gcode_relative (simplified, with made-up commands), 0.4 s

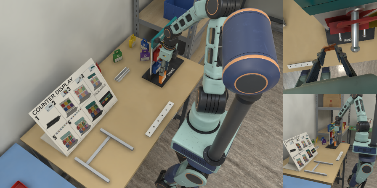R 367 -241 961, 9 1 -100, 8 -100 0, 39. Base. Camera -75 672 2018, 34 -52 -79, -84 -55 0

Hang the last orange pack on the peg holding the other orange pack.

G91 G1 X-13.3 Y-92.9 Z3.4 A0.6 B-2.5 C-3.8 S31.4
